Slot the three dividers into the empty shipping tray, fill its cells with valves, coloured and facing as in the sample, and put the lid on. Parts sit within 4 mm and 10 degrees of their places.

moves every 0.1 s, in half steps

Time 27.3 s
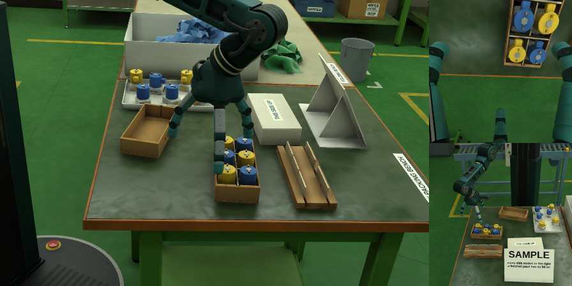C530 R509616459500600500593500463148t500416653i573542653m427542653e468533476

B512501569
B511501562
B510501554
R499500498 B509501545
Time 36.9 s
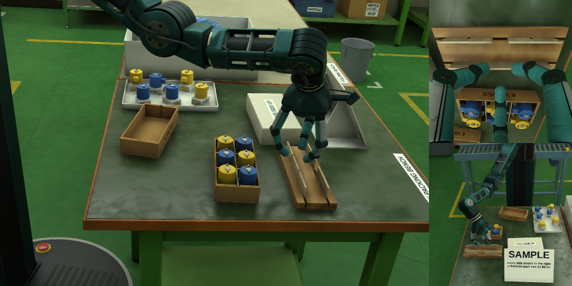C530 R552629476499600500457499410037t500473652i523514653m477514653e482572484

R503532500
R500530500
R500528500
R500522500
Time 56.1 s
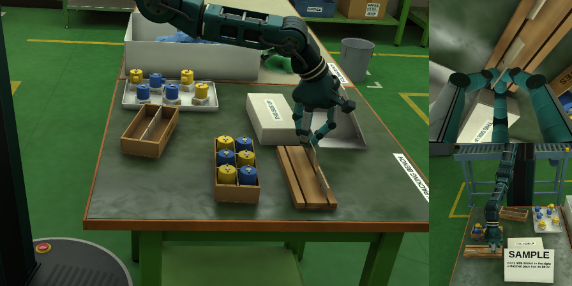C530 R559631495500600499400500492000t500489652i506503652m495503652e478560502

R500448500e497460500
R499450498e497460500
R499454498e500458500
R500458500e500458500
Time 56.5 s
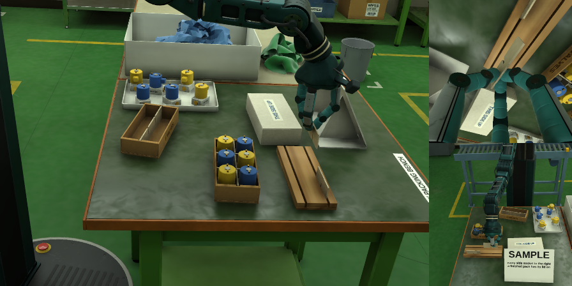C530 R559621495500600499400500492000t500489652i506503652m495503652e477552502

R500464500e502458499
R500476500e504458499
Re503474500
hold
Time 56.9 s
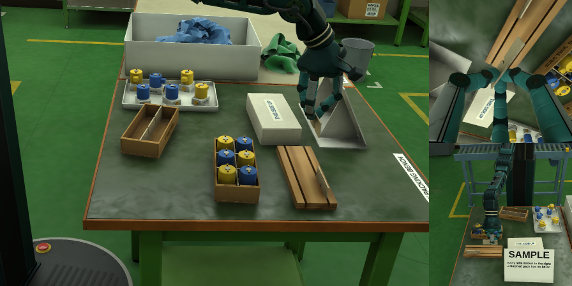C530 R559615494500600499400500492000t500489652i506503652m495503652e478544502

hold
hold
hold
R488498502500496500500
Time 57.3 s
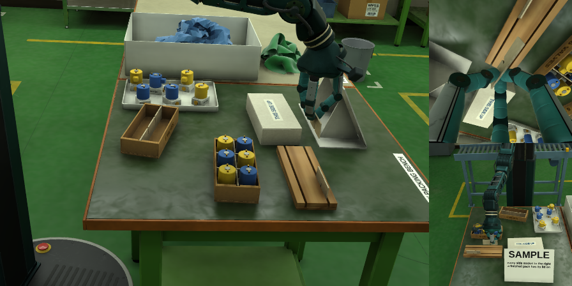C530 R559616495500600499400500492000t500489652i506504652m495503652e478544502

R477498504500492500500
R463502505500486500500
R451500504501482502500
R437502506500476503500
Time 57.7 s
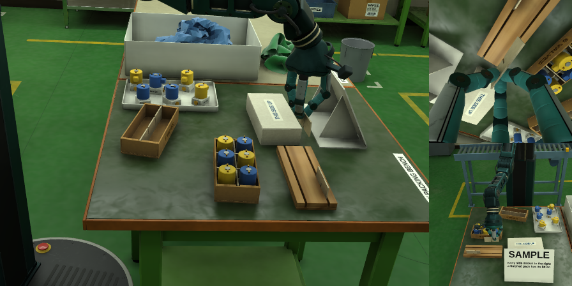C530 R552615495500600499402500482000t500489652i506503652m495503652e469552502

R428500508498472501500
R424502509500472503500
R427502509500472503500
R430500509501472502500
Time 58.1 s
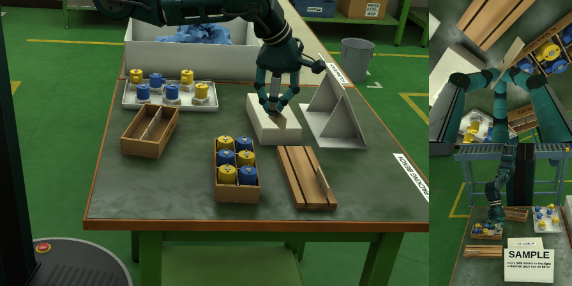C530 R536616497499600498407499462000t500489652i506503652m495503652e455563503

R430500506501470502500
R431502505500470503500
R433504507500472503500
R435502507500472503500
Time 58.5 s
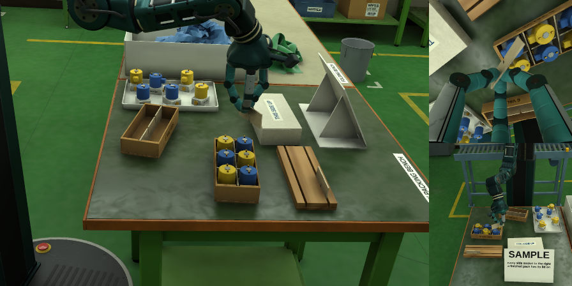C530 R521616499499600498418498443000t500489652i506503652m495503652e443568504

R437502506500472503500
R438504507500472503500
R437504508501470504500
R437504508501470504500
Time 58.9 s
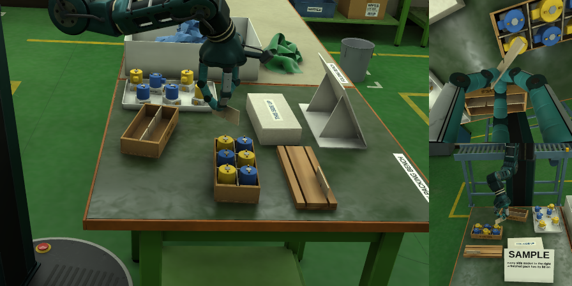C530 R507616500498600498432497426000t500489652i506503652m495503652e434572505

R440504509500472503500
R442504509500472503500
R441502507500472503500
R443504506500472503500
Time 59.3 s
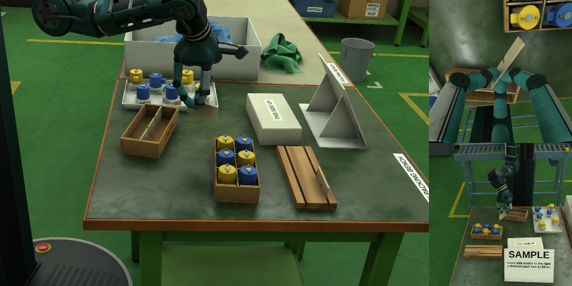C530 R494617502498600497450496414000t500489652i506503652m495503652e425573507

R443506506500470503500
R444506508500470503500
R445506506500472503500
R448506507500472503500
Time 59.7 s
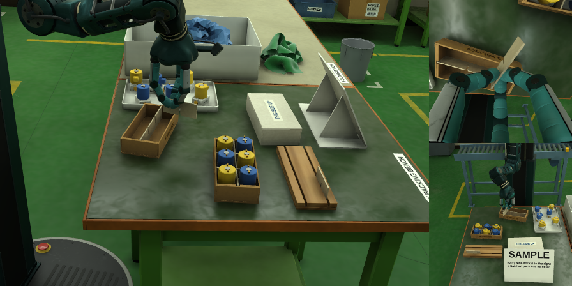C530 R482618503498600496470495405000t500489652i506503652m495503652e417574509

R447508508501472502500
R447514508500480500500
R451520507498488501500
R460528505
